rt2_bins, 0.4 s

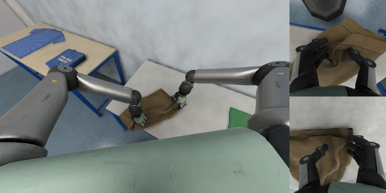R 457 -327 847, 0 -1 -100, -84 -54 1, 51, tips 0 -35 145, 23 34 146, 0 33 147, -23 33 147. L 353 5 849, 0 -1 -100, 51 86 -1, 51, tips 0 35 145, 23 -34 146, 0 -34 146, -23 -34 147. Base. Head -8 58. Camera 124 -12 1565, 52 -7 -85, -14 -99 0

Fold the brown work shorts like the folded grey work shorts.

0 127 128 119 128 128 128 151 128 128 128 128 128 128 128 128 128 128 128 128 127 128 119 128 128 128 151 128 128 128 128 128 128 128 128 128 128 128 128 128 128 128 128 128
